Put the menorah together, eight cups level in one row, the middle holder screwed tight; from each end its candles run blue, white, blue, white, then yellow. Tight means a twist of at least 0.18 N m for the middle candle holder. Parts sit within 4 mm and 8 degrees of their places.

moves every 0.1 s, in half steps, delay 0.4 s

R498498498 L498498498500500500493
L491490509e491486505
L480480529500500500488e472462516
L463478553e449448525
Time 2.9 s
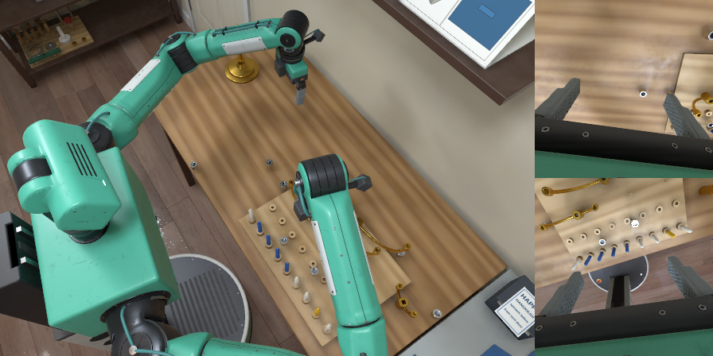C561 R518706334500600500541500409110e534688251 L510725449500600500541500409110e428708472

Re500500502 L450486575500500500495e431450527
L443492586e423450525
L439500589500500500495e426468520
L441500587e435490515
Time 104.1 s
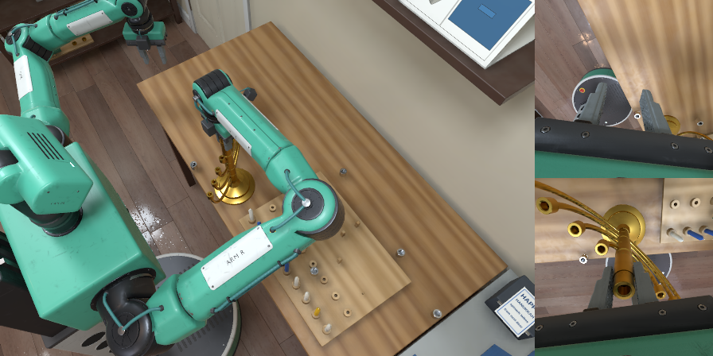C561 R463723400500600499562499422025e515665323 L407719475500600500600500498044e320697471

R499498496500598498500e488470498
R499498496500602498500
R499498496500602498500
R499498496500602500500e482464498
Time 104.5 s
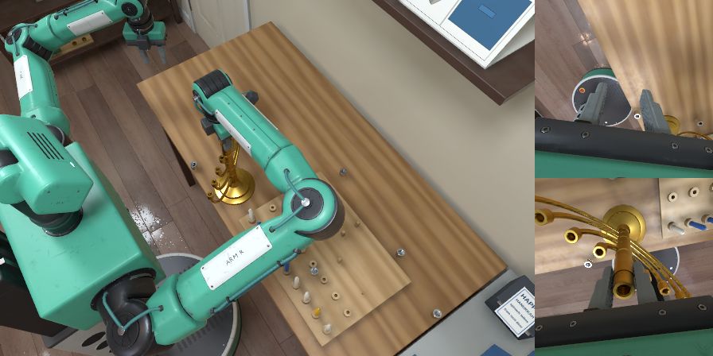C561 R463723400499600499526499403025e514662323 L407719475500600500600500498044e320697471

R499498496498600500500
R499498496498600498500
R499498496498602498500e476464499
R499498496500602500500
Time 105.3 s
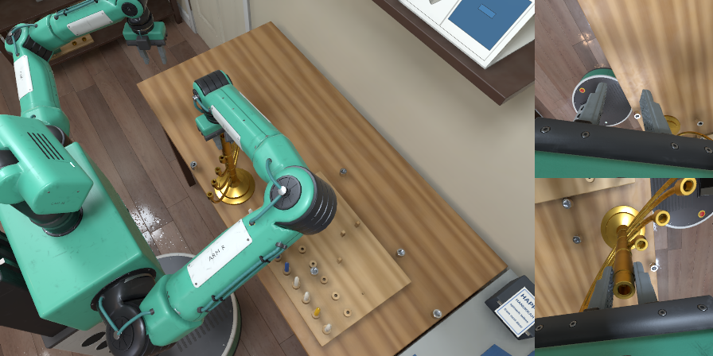C561 R463723401499600500407499463025e506647320 L407719475500600500600500498044e320697471

R499498496500602498500
R499498496500602498500e456460504
R499498496498602500500
R499498496498602500500
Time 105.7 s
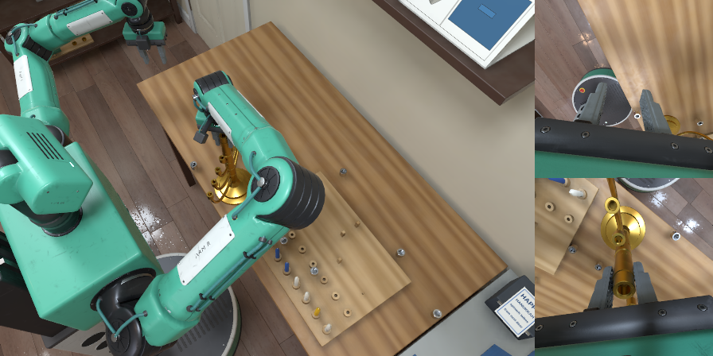C561 R463723401499600500408499539025e500638320 L407719475500600500600500498044e320697471

R499498496500602498500e444460507
R499498496500602498500
R499498494498602498500
R499498494498602498500
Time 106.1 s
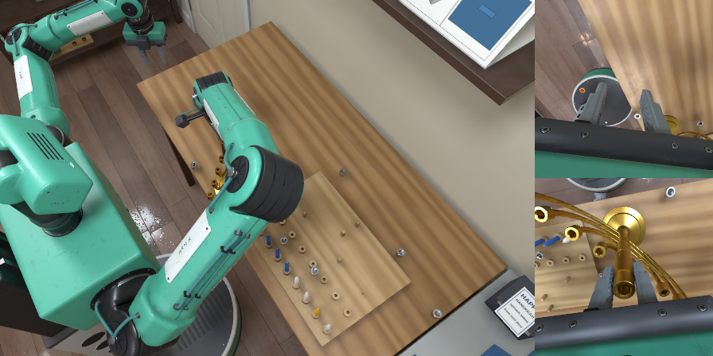C561 R463723401499600500463499593025e491629320 L407719475500600500600500498044e320697471

R499498496498602498500
R499498496500604498500
R499498496500604500500
R499498496500598500500
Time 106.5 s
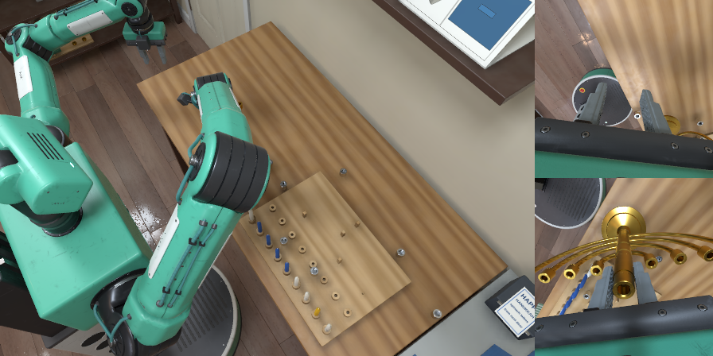C561 R463723400500600500547500588025e478621321 L407719475500600500600500498044e320697471

R499498496500564500500
R499498496500524500500
hold
hold
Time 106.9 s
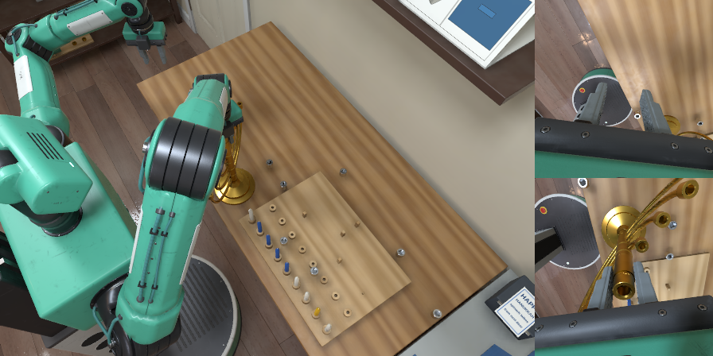C561 R463723400500600500594500535025e463616323 L407719475500600500600500498044e320697471

R499498494500508500500
R499498494500514500500
R499498496500512500500
R499498496
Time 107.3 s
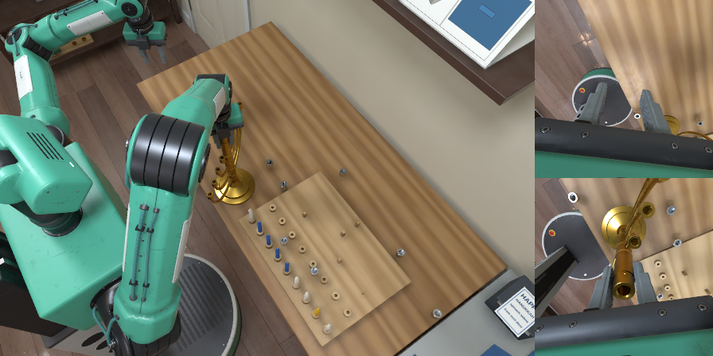C561 R463723401500600500596500530025e461615324 L407719475500600500600500498044e320697471

hold
hold
R499498496500508500500
R499498496500514500500
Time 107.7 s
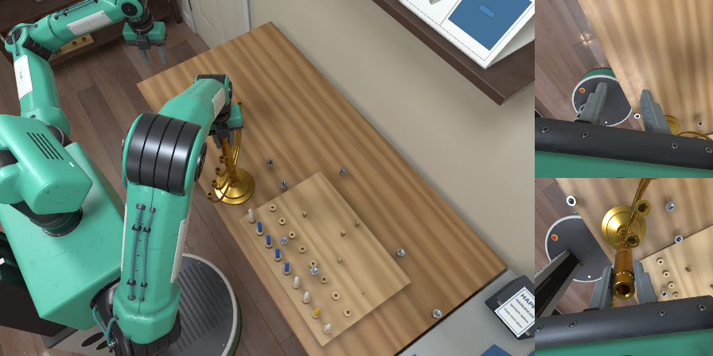C561 R463723400500600500597500524025e460615324 L407719475500600500600500498044e320697471

R500498498500512500500
hold
hold
R500498498500502500515
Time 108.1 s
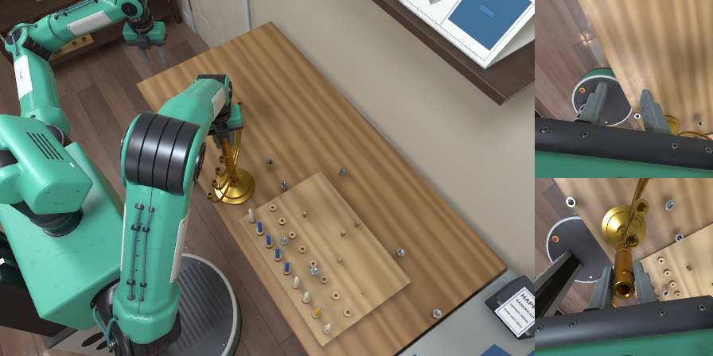C561 R463723400500600500598500518025e459614324 L407719475500600500600500498044e320697471

R500498498500502500512
hold
hold
hold
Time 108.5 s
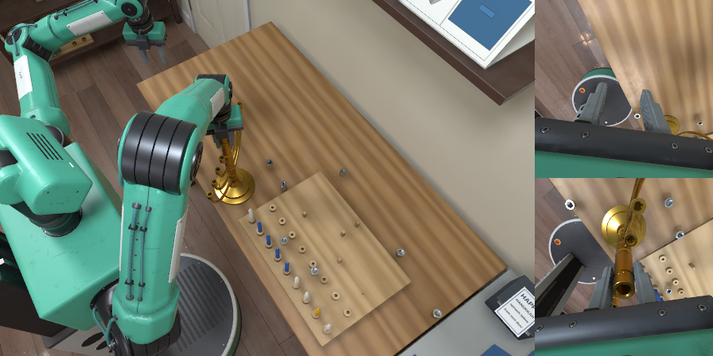C561 R463723400500600499599500517037e458615324 L407719475500600500600500498044e320697471

hold
R499470496
R497440496500498500500
R499422496500494500500
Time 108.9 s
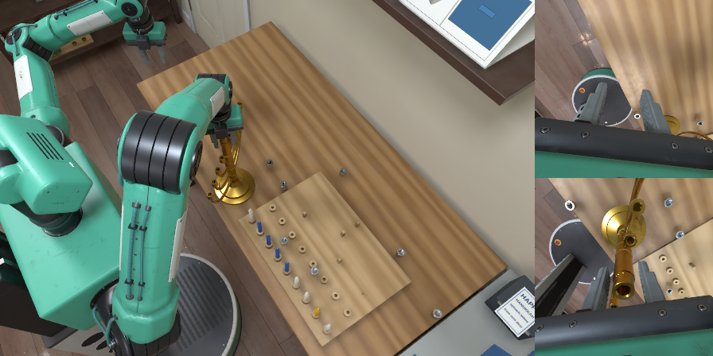C561 R463723400500600499599500516037e458615324 L407719475500600500600500498044e320697471

R504420497500490500500
R522440511500482500500
R542468525500474500504
R562506538500468500500
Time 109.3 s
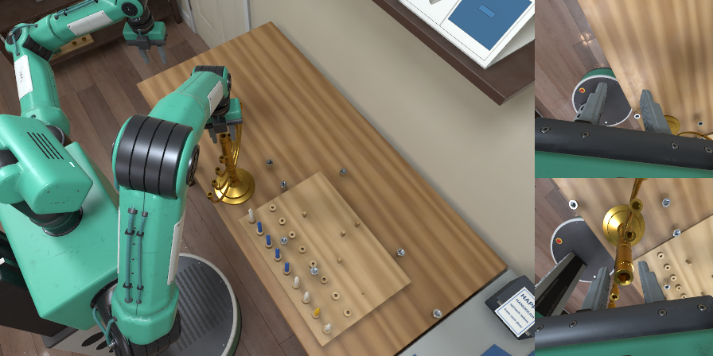C561 R463713400500600499598500518037e457612319 L407719475500600500600500498044e320697471

R575538546502466500500
R572562543502468500500e573562551
R561576536500470500505e579570546
R548588526500470500500e570570543
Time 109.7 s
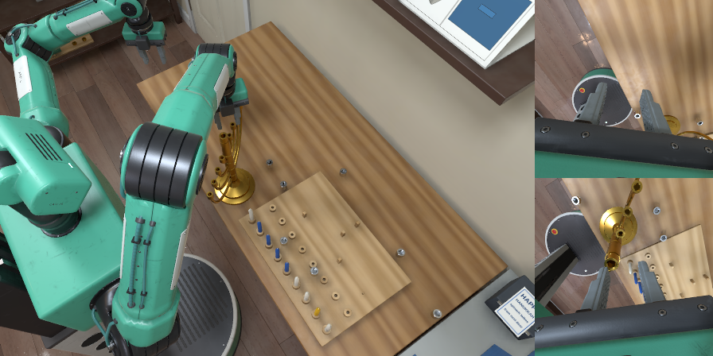C561 R472706406500600499593500536037e465615320 L407719475500600500600500498044e320697471

R539596519502470498500e569574535
R528602514502470498500e575584530
R522606513502470500500e566588529
R517608510502472500503e556588529
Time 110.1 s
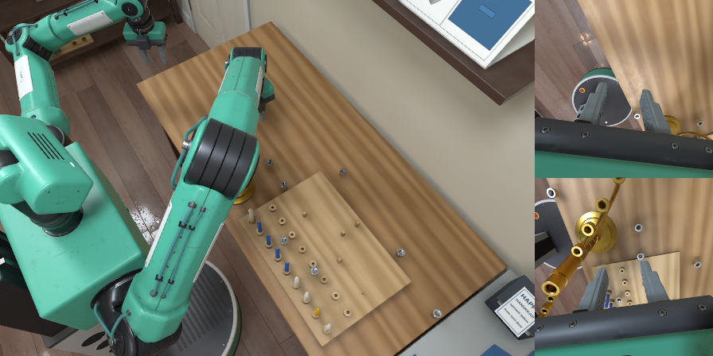C561 R486722415499600499582501557042e481628329 L407719475500600500600500498044e320697471

R513608504502472500500e550588526
R508606501502472500494e539582523
R506600497502474500500e537584519
R501582496502478500500e530572514
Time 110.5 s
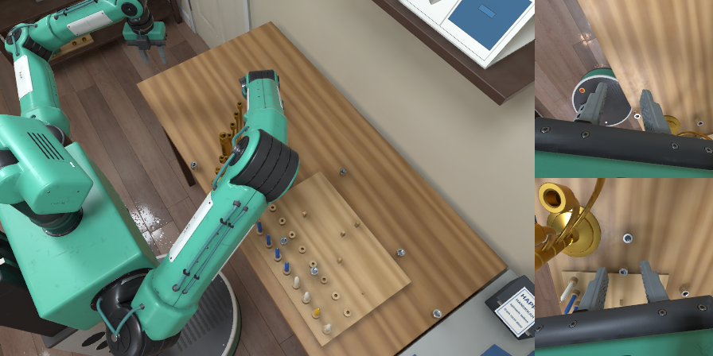C561 R491745418500600499567500574045e495647335 L407719475500600500600500498044e320697471

R499560494502484500500e516552514
R499532496500492498500
hold
hold
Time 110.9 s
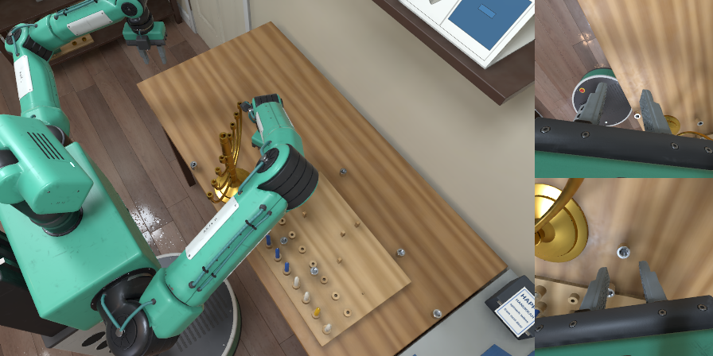C561 R493767418500600500551500586039e503663339 L407719475500600500600500498044e320697471

R499496496502500500500
R499498496
hold
R498502498
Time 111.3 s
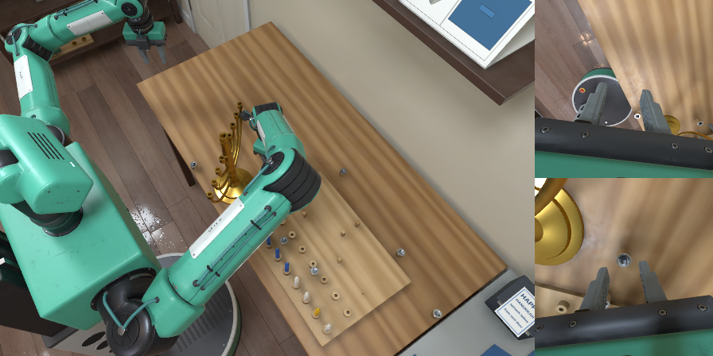C561 R493772418501600500548500588039e504666340 L407719475500600500600500498044e320697471

R498516498e510530503
R497534496500498502500e518548502
R501540496e513544506
R500538498e504534512
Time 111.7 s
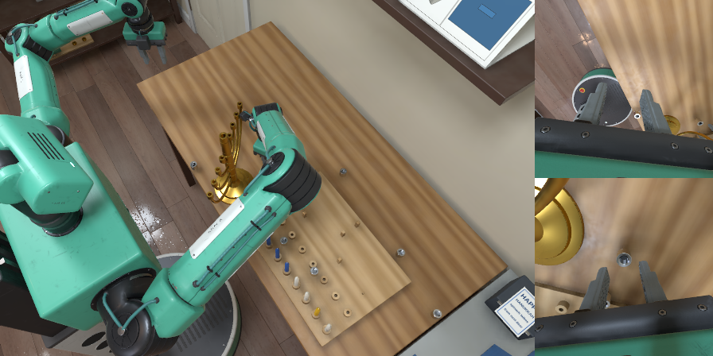C561 R493772418501600500548499588039e504666340 L407719475500600500600500498044e320697471

R498530498500500500500e500528512
R498522498
R500510498
hold
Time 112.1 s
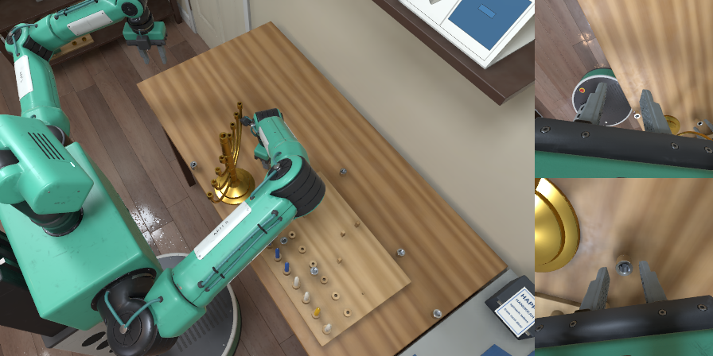C561 R493780418499600500547500588039e507674341 L407719475500600500600500498044e320697471

hold
R500498498500500500474
R500498498
hold
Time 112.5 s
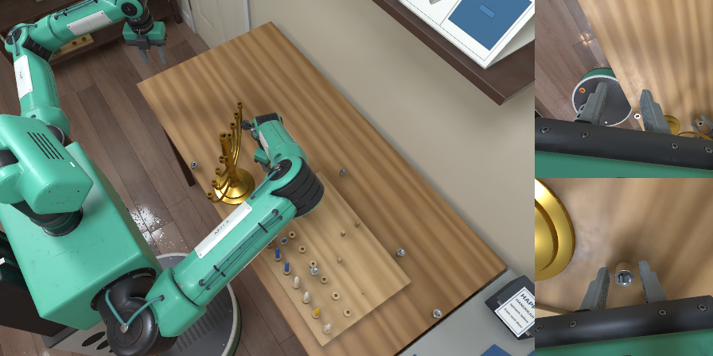C561 R492783418499600500547500588039e506676342 L407719475500600500600500498044e320697471

hold
hold
hold
hold
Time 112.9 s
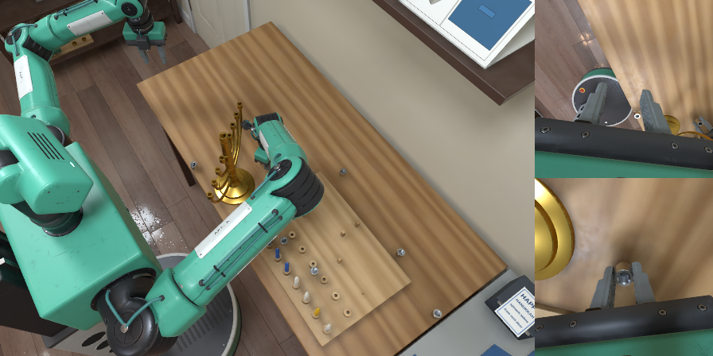C561 R493783418499600500547500588022e506677342 L407719475500600500600500498044e320697471

hold
R500472498500496500500
R502442498500490500500
R499416496500480500500
